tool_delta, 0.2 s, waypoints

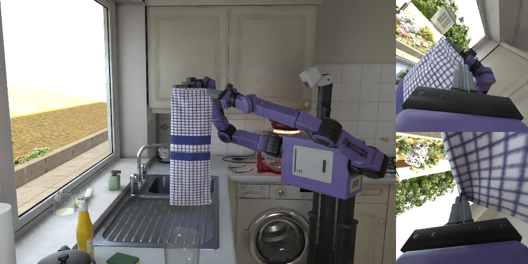R -105 35 1566, -74 6 -67, 67 1 -74, 2. L 56 52 1533, -79 -21 57, 57 -60 56, 3. Camera 634, 0 15 99, 100 0 0

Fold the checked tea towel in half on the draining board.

R500502500500500500501 L501503497502497525498
